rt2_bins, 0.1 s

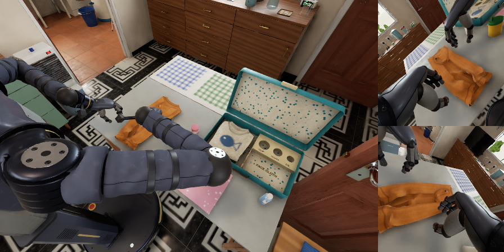R 416 -69 100, 0 2 -100, 77 64 1, 35, tips 15 22 124, 21 72 125, 4 72 126, -13 72 122, -28 74 109. L 340 110 100, 0 -9 -100, -94 34 -3, 35, tips 14 -22 124, 21 -72 125, 4 -72 125, -13 -72 122, -27 -74 110. Base. Camera 125 -494 765, 47 33 -82, 57 -82 -1

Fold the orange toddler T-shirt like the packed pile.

0 120 129 125 129 128 123 161 128 128 128 128 128 128 128 128 128 128 128 128 128 128 128 127 127 125 128 128 128 163 128 128 128 128 128 128 128 128 128 128 128 128 128 128 128 128 128 128
